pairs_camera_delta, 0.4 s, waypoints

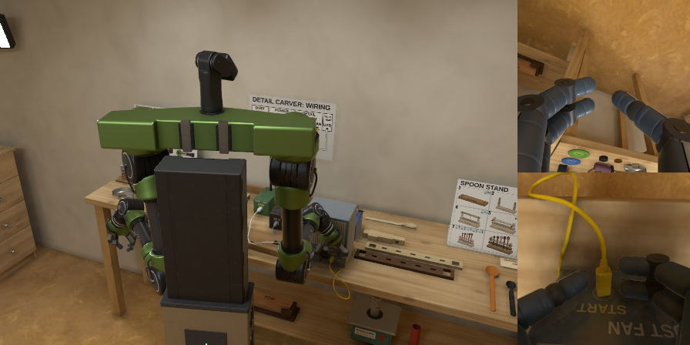R 298 363 1933, 9 88 47, -95 -6 29, 25, tips 0 -22 129, 12 20 131, -12 20 131. L -533 293 1867, 2 73 68, -100 -1 3, 15, tips 0 17 145, 12 -16 146, -12 -16 146. Base. Camera 2030, 0 -91 -42

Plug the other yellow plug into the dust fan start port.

R: position x=-18 y=-36 z=-56 rotation rx=+7.3 ry=-0.6 rz=+2.3 grip=+16 thumb thumb_x=+0 thumb_y=-8 thumb_z=+0 index index_x=+0 index_y=+8 index_z=+0 middle middle_x=+0 middle_y=+8 middle_z=+0 | L: position x=+1 y=+0 z=-1 rotation rx=-0.1 ry=-0.2 rz=+0.1 grip=+1 thumb thumb_x=+0 thumb_y=+0 thumb_z=+0 index index_x=+0 index_y=-1 index_z=+1 middle middle_x=+0 middle_y=+0 middle_z=+0 | base forward=+0 left=+0 turn_left=+0.0
